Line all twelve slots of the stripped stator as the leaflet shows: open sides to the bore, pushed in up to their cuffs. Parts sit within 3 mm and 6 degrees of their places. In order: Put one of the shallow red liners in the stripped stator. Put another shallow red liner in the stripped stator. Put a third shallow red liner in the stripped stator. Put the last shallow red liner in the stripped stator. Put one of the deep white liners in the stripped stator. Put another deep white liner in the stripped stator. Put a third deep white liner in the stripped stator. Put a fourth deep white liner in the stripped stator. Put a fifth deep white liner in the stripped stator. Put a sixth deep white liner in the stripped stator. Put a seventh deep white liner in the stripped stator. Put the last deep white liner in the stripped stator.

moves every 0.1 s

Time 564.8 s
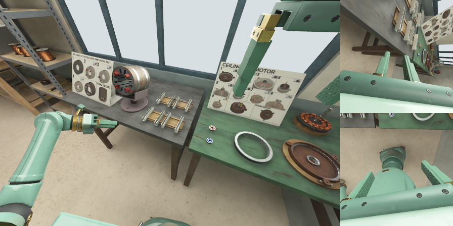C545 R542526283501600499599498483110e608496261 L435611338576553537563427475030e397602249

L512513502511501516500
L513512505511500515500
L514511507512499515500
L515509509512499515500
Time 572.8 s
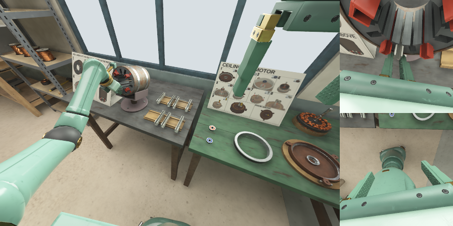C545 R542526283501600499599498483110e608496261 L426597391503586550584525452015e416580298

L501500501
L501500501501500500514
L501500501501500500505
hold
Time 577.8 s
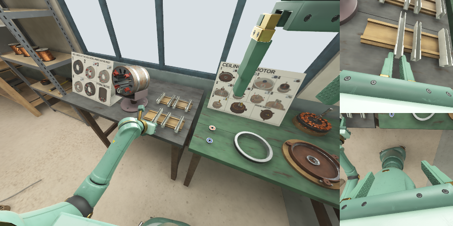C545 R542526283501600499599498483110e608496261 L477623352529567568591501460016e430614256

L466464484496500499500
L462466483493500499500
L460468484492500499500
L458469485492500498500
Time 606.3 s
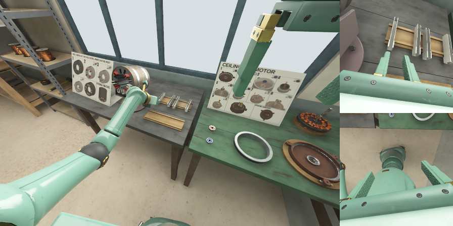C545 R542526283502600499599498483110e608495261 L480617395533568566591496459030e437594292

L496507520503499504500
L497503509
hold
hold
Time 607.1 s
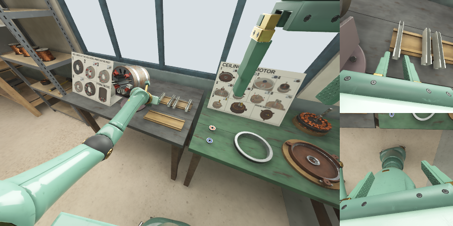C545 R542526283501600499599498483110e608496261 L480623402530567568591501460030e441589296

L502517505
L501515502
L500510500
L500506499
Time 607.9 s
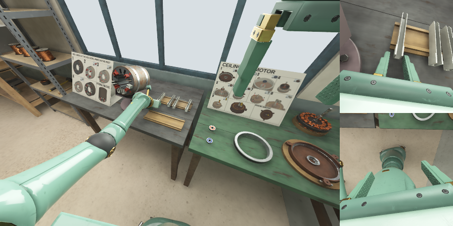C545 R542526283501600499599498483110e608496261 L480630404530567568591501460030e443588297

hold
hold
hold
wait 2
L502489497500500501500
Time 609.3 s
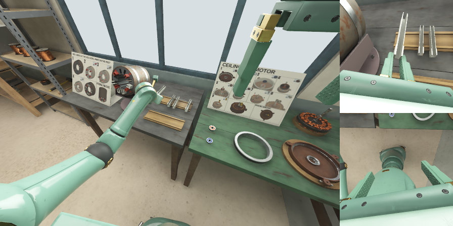C545 R542526283501600499599498483110e608496261 L480604389505565576584539461016e441595291

L485471474504501519500
L482472473503501519500
L480473473503501519500
L477474474503501519500
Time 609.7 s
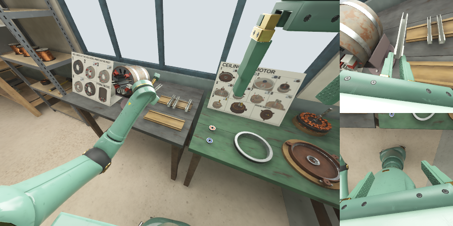C545 R542526283501600499599498483110e608496261 L473591378490560580569561462016e439598288

L474474474504501519500
L471476475504502519500
L470477477503502519500
L467478479503503519500
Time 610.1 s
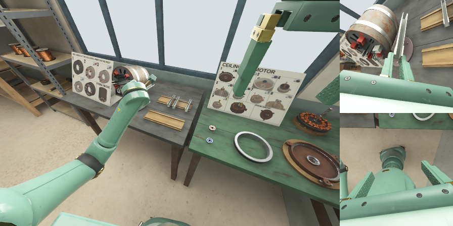C545 R542526283501600499599499483110e608496261 L463582369480552583552578464016e433600285

L465479481503503519500
L464481484504503519500
L463481487504503519500e457490493
L462482490503504519500e451485492
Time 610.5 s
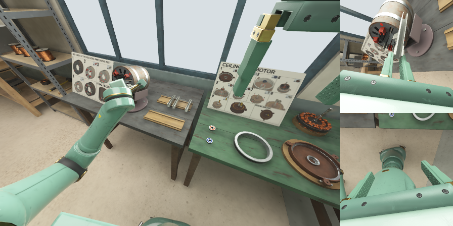C545 R542526283501600499599499483110e608496261 L447572361470539587524592468016e417598282

L461484492503504518500e449481488
L461485494504504518500e447476484
L462487497504504518500e445469481
L464488500503505518500e448464479
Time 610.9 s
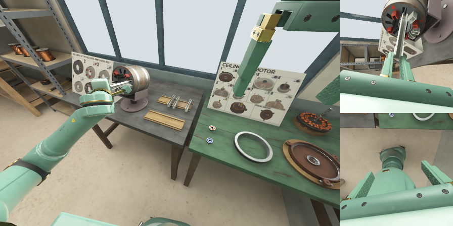C545 R542526283501600499599499483110e608496261 L431566359467526591497596472015e395588276

L464490503503506518500
L465491508504506517500
L466493513504506516500
L467498523502504513500
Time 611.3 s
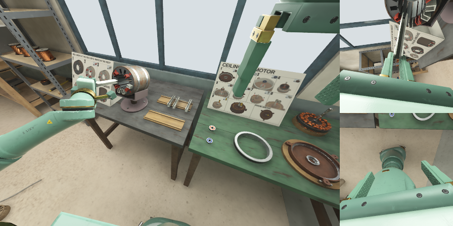C545 R542526283501600499599499483110e609496261 L418563361469514594473594477015e377570267

L468503533501503509500
L480507536
L493509533
L501508524
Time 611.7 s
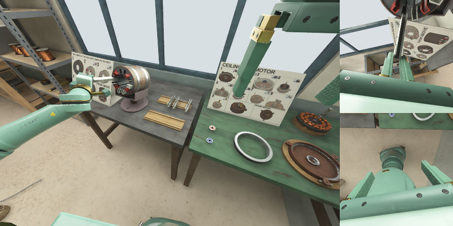C545 R542526283501600499599498483110e609496261 L408564375471509595462590480015e377568268

L504505515
L504502506
hold
hold
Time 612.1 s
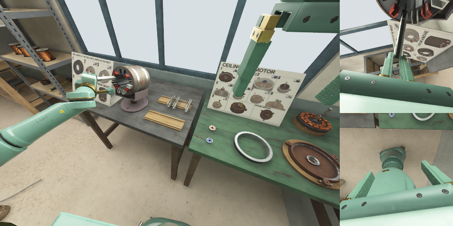C545 R542526283501600499599498483110e608496261 L409566380471509595463591480015e380571271

hold
hold
L500500502501500500500
L501501505
L501502506501501500500
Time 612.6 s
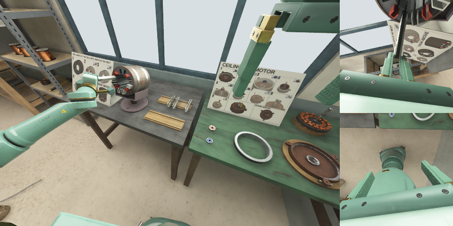C545 R542526283501600499599498483110e608496261 L409567382472509595463591481015e381572272

L502501505
L502501503
L502501502
hold
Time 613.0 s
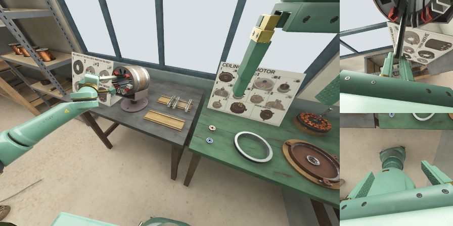C545 R542526283501600499599498483110e608496261 L410567383472508596463591482015e382573273

hold
L500499500
hold
L500500501
L502502505
L505504510
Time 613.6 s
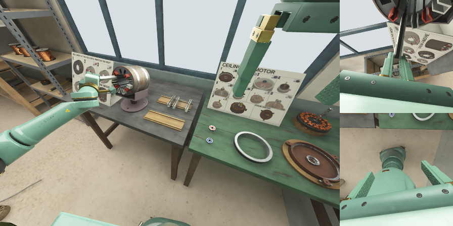C545 R542526283501600499599498483110e608496261 L410568384472508596463591482015e383573274

L508507517
L510509523
L512510525
L512510524
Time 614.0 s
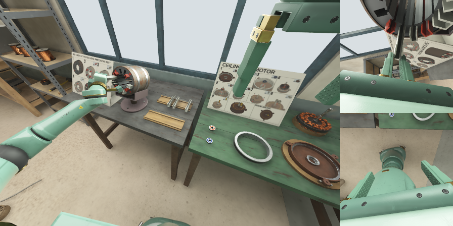C545 R542526283502600499599498483110e608496261 L414571393472508596463591481016e390577280

L511509522
L509507519
L506505514
L505503510
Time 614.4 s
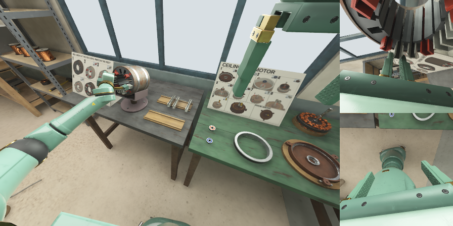C545 R542526283502600499599498483110e608496261 L417575402472508596463591481016e397579286

hold
L501500501
hold
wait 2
L501500501500500500514
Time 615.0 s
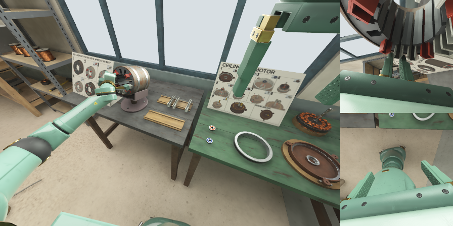C545 R542526283501600499599498483110e608496261 L418575403472508596462591481015e398579287

L501500501500500500505
L500500499
L498498494
L494494485500500500509
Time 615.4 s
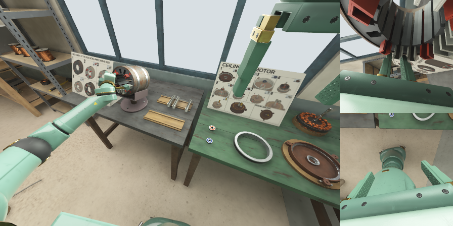C545 R542526283501600499599498483110e608496261 L418575402472508596462591481020e398579286

L490491470500500499500e475494481
L488489458499499497500
L491493454497497492500
L498498456495495486500
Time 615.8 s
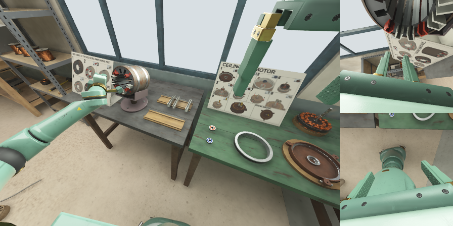C545 R542526283501600499599498483110e609495261 L414571386471512595468592479029e387577277

L505504463495493483500
L509507470495493483500
L513510475495493482500
L517512478496494481500
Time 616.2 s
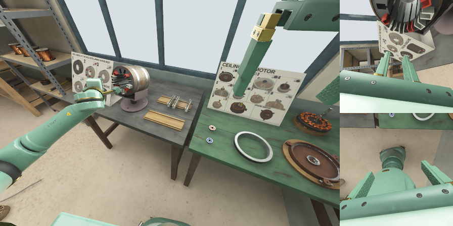C545 R542526283501600499599498483110e608495261 L417574373467526591494595470029e388582272

L521515482497494481500
L524518485496494481500e524523502
L527519489496495481500
L530520492496495481500
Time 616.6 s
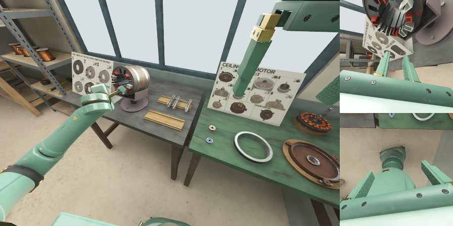C545 R542526283501600499599498483110e608496261 L426582367470540587522591466029e397591273

L533522495497495481500
L535522499497496482500
L538522502496497482500
L539522505496497482500
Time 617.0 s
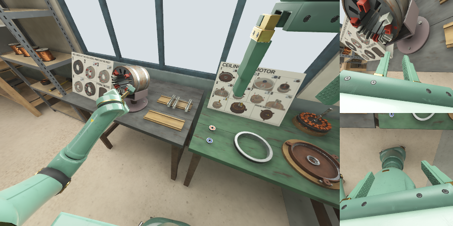C545 R542526283502600499599498483110e608496261 L441591366477552583548580463029e412600274

L541523508497497481500
L541522511497498481500
L541521513497498481500
L541521515497498481500e526501510
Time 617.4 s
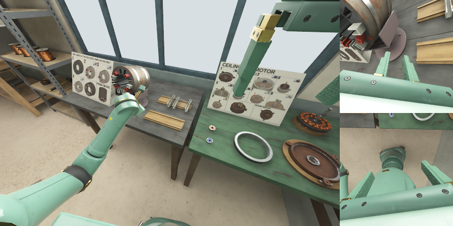C545 R542526283502600499599498483110e608496261 L458601370489560579569562462029e426604277

L542521517496499482500
L540519519497500482500
L540518520497499481500
L537516520496499481500
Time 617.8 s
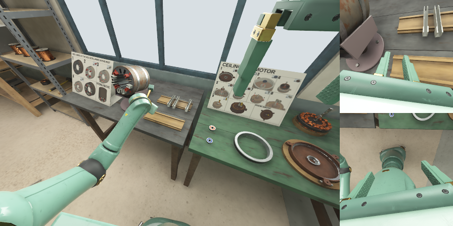C545 R542526283502600499599498483110e608495261 L475610378504565575584539461029e436603281

L537514520496500481500
L535513520496500481500
L533512520495500482500
L530510519495500484500
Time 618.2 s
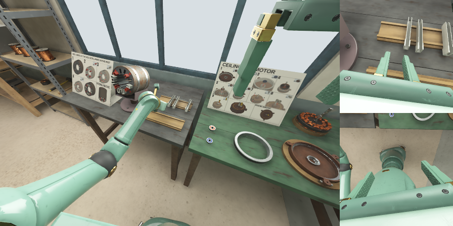C545 R542526283502600499599498483110e608495261 L491617387522567571591513460029e445599287

L523507515497501489500
L515504511498501494500
L507501506
L502499502500500499500
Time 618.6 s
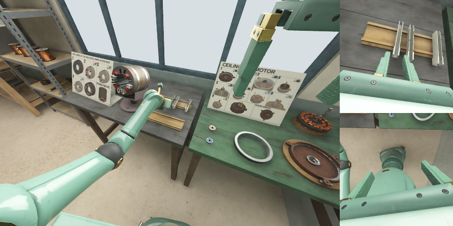C545 R542526283502600499599498483110e608495261 L498620392529568568591501459029e450595291

hold
hold
hold
hold
L501503502
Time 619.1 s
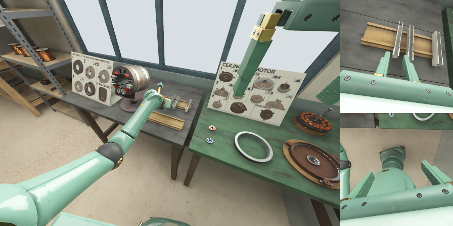C545 R542526283501600499599498483110e608495261 L498619392530567568591501459029e450595291

L502508504
L502513506
L502516507
L502516505
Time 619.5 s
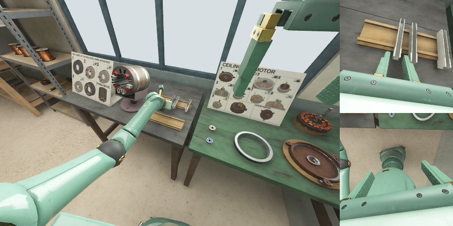C545 R542526283501600499599498483110e608495261 L499626395530567568591501459029e451593292

L501514503
L501511501
L500507500
hold
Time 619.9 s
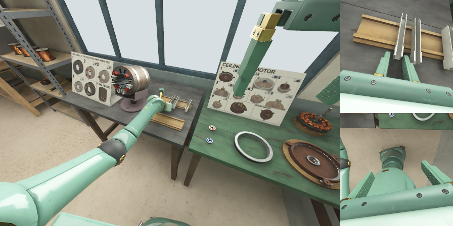C545 R542526283501600499599498483110e608495261 L499630395530567568591501459029e452592293

hold
L500499499500500500471
hold
hold
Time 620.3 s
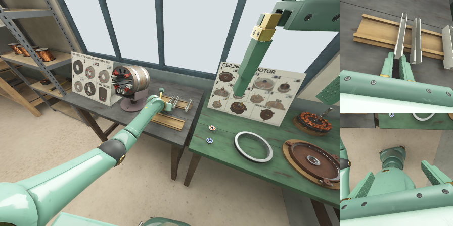C545 R542526283501600499599498483110e608495261 L499630395530567568591501459015e452592293

hold
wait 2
L496493492499500497500
L492486484498500494500
L488482475495500490500
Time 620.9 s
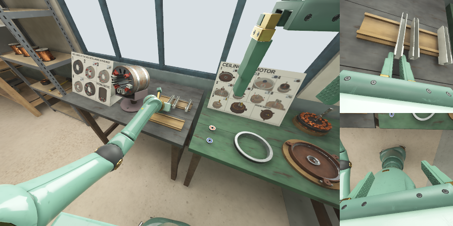C545 R542526283501600499599499483110e608495261 L497626391533567566591495460015e449595290

L486480470493500487500
L485480467491500485500
L484481465490500484500e477514482
L482481465489500484500
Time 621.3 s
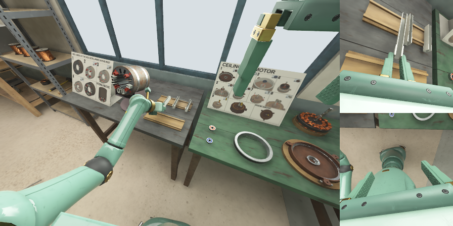C545 R542526283501600499599499483110e608495261 L491618376547566558588470462015e441603282

L481479464488500484500
L481478465488499485500
L479477465488499485500
L478477466488499485500
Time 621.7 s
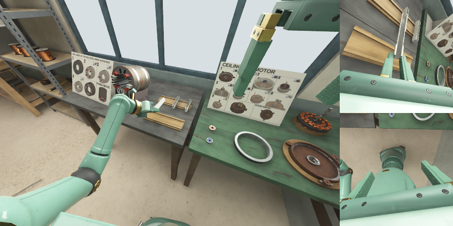C545 R542526283501600499599499483110e608496261 L483609362561563548579446471015e431606275

L477476468489499485500
L475474470489498485500
L475474472488498485500e472497488
L474474475488498485500e472495489
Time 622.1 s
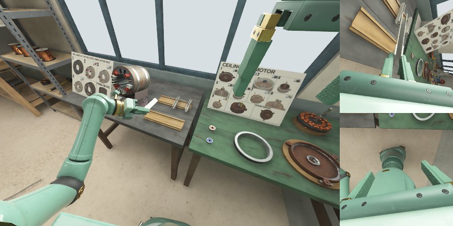C545 R542526283501600499599499483110e608496261 L473599350572556541566427484015e420607269

L473474478488498485500e471493490
L473473482488497485500
L473473486489497485500
L473473491489497485500
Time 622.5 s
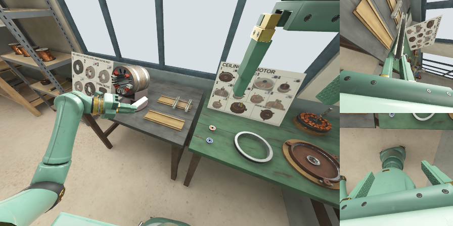C545 R542526283501600499599499483110e608496261 L462588342581546536550413500015e408603265

L473474495489496485500
L473474500489495485500e484490499
L474476504489495485500e488491501
L475477508489495485500e489490503
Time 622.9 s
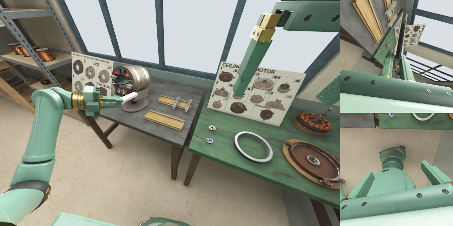C545 R542526283501600499599499483110e608496261 L451578343587534535530406518015e400599264

L477478511489495485500e491491505
L479480515490494485500
L481483519490494485500
L484486523491494485500
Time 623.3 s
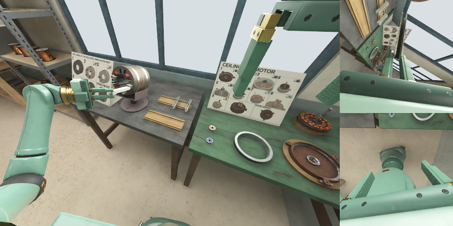C545 R542526283501600499599498483110e608496261 L442570350590520538507406534015e397595267

L487488527492494485500
L493493531494494488500
L498498532497496493500e514496522
L501501525499498497500e513497519
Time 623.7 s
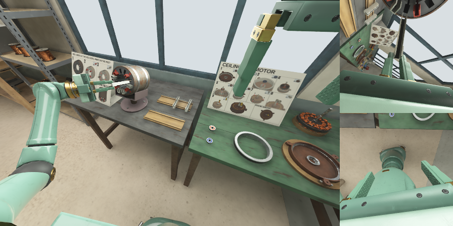C545 R542526283502600499599498483110e608495261 L440567362590509542491409541015e400593274

L503503515
L502503506
hold
hold
L501499499
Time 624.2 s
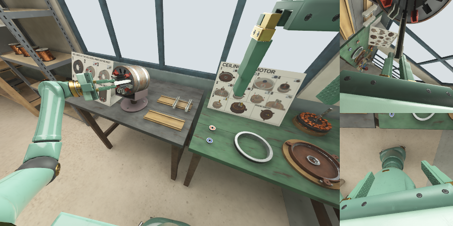C545 R542526283501600499599498483110e608495261 L440568365590510543491409541015e402592278

L501499500
L501501503
L501502506
L502502507
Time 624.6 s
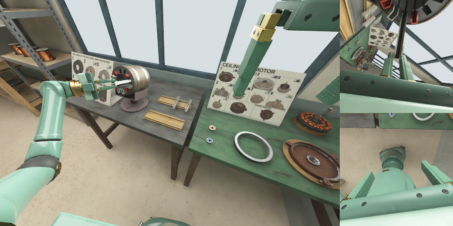C545 R542526283501600499599498483110e608495261 L441568366590510542491409541015e403592279

L502502505
L502502504
L502502505
L502502505500500501500
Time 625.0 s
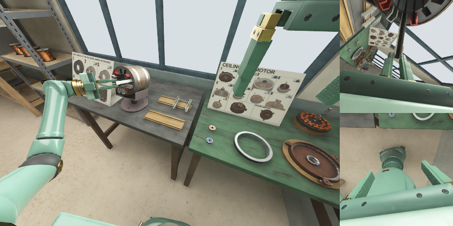C545 R542526283502600500599498483110e608496262 L441569368590509542491409541015e404591281

hold
L502503505
hold
L502502505
L501501502
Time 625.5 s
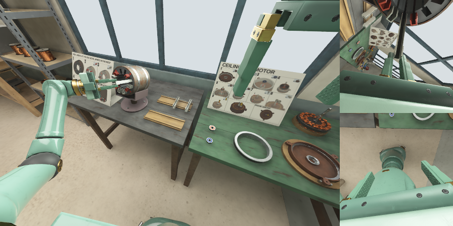C545 R542526283501600499599498483110e608496262 L441569368590510541492409541015e403591281

L500500499
L499499496
L498497493
L498497494
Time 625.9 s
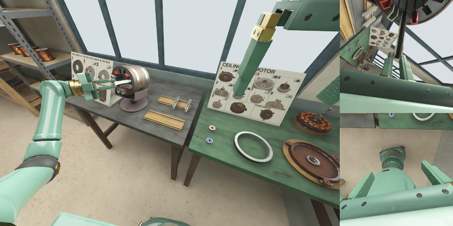C545 R542526283501600499599498483110e608495261 L440568365590510542491409540015e402592278

L499499498
hold
hold
hold
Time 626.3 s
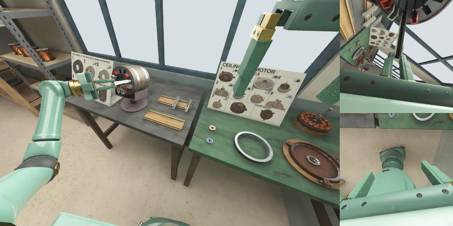C545 R542526283501600499599498483110e608495261 L440568366590510542491409541015e402592278

hold
L502499500
L503500501501500499500
hold
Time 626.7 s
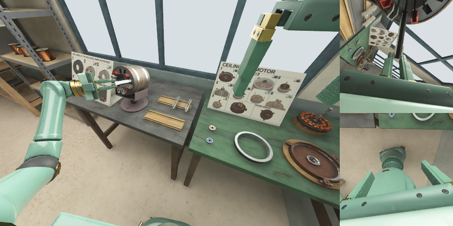C545 R542526283501600499599498483110e608495261 L441568366590510542491409540015e403592278

L501500501
L501500502
L502501504
L502501504
